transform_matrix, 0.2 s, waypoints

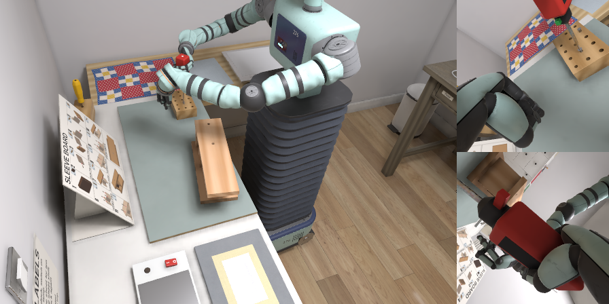R 443 -204 1101, 89 44 -8, -44 90 6, 5, tips 13 31 101, 17 54 102, 3 44 96. L 528 -91 1019, -2 9 -100, -19 98 9, 0, tips 18 -37 68, 15 -40 105, 5 -37 62. Base. Camera 809 977 1867, -33 -63 -70, -90 42 5
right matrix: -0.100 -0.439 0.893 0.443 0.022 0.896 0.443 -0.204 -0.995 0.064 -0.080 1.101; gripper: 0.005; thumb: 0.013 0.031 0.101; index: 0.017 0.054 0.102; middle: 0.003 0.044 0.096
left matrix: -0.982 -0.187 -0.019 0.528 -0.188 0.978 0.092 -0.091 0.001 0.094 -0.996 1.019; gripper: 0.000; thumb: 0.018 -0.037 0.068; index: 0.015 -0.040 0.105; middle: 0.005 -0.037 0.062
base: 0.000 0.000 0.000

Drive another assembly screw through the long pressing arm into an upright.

right matrix: -0.105 -0.432 0.896 0.443 0.021 0.900 0.436 -0.204 -0.994 0.065 -0.086 1.099; gripper: 0.000; thumb: 0.016 0.056 0.089; index: 0.017 0.036 0.096; middle: 0.005 0.042 0.094
left matrix: -0.982 -0.187 -0.018 0.528 -0.188 0.978 0.092 -0.091 0.001 0.094 -0.996 1.019; index: 0.015 -0.039 0.105
